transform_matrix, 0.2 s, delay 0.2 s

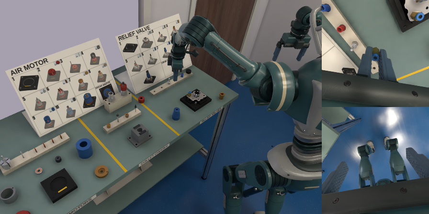R 352 -26 242, 0 0 -100, 0 -100 0, 110. L 416 477 99, 0 0 -100, -99 15 0, 13. Base. Camera -625 709 920, 71 -12 -70, -11 -99 5
right matrix: 1.000 -0.001 0.000 0.352 -0.001 -1.000 0.000 -0.026 0.000 0.000 -1.000 0.242; gripper: 0.110
left matrix: -0.148 -0.989 -0.001 0.416 -0.989 0.148 0.002 0.477 -0.002 0.001 -1.000 0.099; gripper: 0.013
base: 0.000 0.000 0.000

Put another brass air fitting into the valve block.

right matrix: 1.000 -0.001 0.000 0.351 -0.001 -1.000 0.001 -0.027 0.000 -0.001 -1.000 0.242
left matrix: 0.015 -1.000 0.000 0.399 -1.000 -0.015 -0.002 0.430 0.002 0.000 -1.000 0.100; gripper: 0.009
